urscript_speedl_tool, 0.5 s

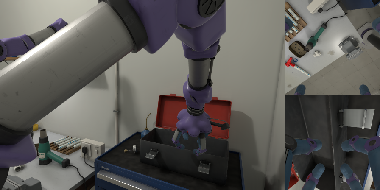R 210 309 687, 8 90 44, -95 21 -24, 61, tips 0 -42 178, 38 0 178, 0 38 178, -38 0 178. L -460 44 1005, 0 100 0, 93 0 -36, 195, tips 0 110 179, 110 0 179, 0 -110 179, -110 0 179. Camera 1433, 0 15 99, 100 -1 0

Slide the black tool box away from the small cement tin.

speedl(in_tool([0.014, 0.007, 0.089, 0.00, 0.00, 0.00]), a=5) # right
rq_move(172) # right
set_thumb([0.000, 0.000, 0.000]) # right
set_index([0.000, 0.000, 0.000]) # right
set_middle([0.000, 0.000, 0.000]) # right
set_ring([0.000, 0.000, 0.000]) # right
speedl(in_tool([0.000, 0.000, 0.000, 0.00, 0.00, 0.00]), a=5) # left
rq_move(0) # left
set_thumb([0.000, 0.000, 0.000]) # left
set_index([0.000, 0.000, 0.000]) # left
set_middle([0.000, 0.000, 0.000]) # left
set_ring([0.000, 0.000, 0.000]) # left
